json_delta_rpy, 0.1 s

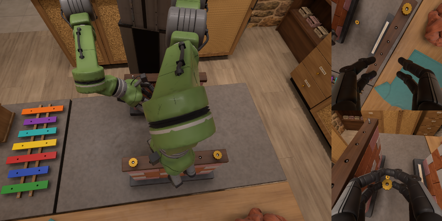R 324 144 220, -30 65 -69, 90 44 2, 0, tips 19 -7 142, 18 3 140, -18 18 146, -18 -17 145. L 559 238 334, 0 0 -100, 71 71 0, 49, tips 18 33 147, 18 -33 147, -18 -32 146, -18 32 146. Base. Camera 660 236 782, -47 -8 -88, -20 98 2

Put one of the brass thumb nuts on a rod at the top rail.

{"right": {"position": {"x": -4.1, "y": -7.8, "z": 19.6}, "rotation": {"roll": 0.0, "pitch": 0.4, "yaw": -2.4}}}
